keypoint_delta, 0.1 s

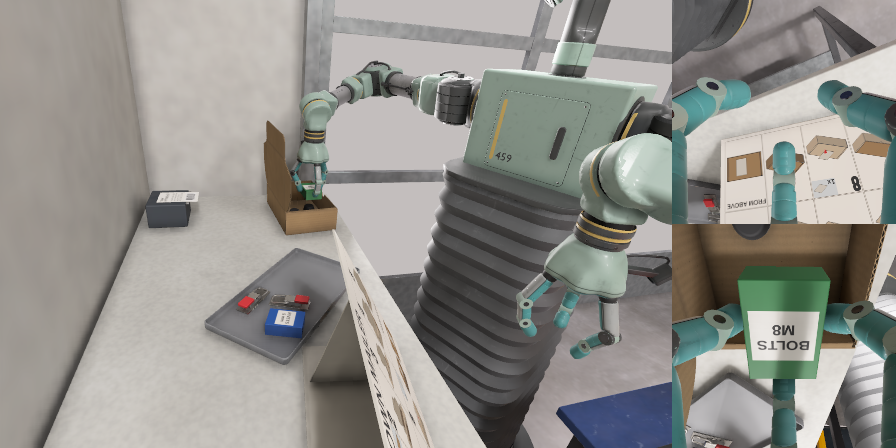R -42 419 1077, 0 100 0, 99 0 -15, 54, tips 0 -35 146, 30 17 146, -30 17 146. L 345 347 407, 0 100 0, 36 0 -93, 52, tips 0 34 147, 30 -17 147, -30 -17 147. Base. Camera 549, 4 44 90, 100 -8 0

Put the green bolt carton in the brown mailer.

R468501566513499499484500504t500512496i487491495m514492495 L500500500502501495499501504t500500500i500500500m500500500 B500500500
